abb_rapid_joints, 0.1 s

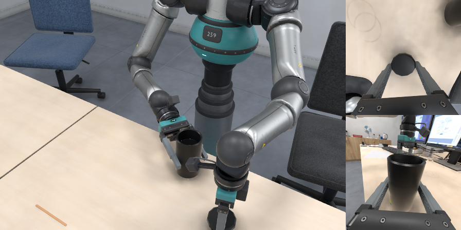R joints 20 22 -52 104 -144 21 -6, 428 127 56, 55 81 -21, 83 -56 0, 69. L joints 63 29 -45 54 53 -98 117, 530 272 32, 0 0 -100, -97 -26 0, 66. Torso joints 130. Camera 958 402 689, -66 -42 -63, -53 85 0
T_ROB_R: MoveAbsJ [20.1,21.7,-51.5,104.1,-144.5,21.2,-6.3], vmax, fine, tool0;
T_ROB_R: g_MoveTo 69.3;
T_ROB_L: MoveAbsJ [62.6,29.5,-44.7,53.7,52.6,-98.4,116.7], vmax, fine, tool0;
T_ROB_L: g_MoveTo 65.6;
Set_torso [129.8];

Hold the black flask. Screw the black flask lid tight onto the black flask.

T_ROB_R: g_MoveTo 59.4;
T_ROB_L: MoveAbsJ [64.2,30.0,-44.1,55.4,53.0,-101.3,117.3], vmax, fine, tool0;
T_ROB_L: g_MoveTo 55.9;
